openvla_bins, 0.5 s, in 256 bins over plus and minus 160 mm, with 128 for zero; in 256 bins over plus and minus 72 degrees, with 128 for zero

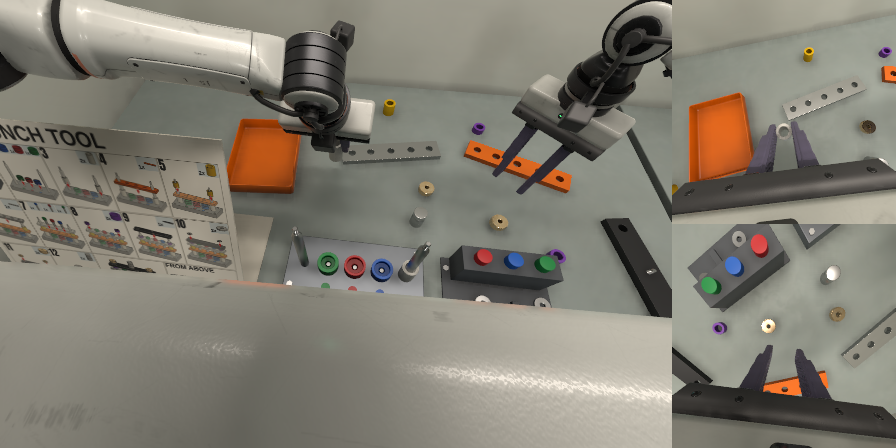R 332 -87 516, 0 47 88, -64 -67 36, 42. L 0 -156 534, 8 -3 100, 99 15 -8, 27. Base. Head 5 62. Camera 505, 0 -47 -88

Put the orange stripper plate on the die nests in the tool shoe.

129 129 128 128 128 128 83 129 128 128 128 128 128 34 132 128 138 128 128
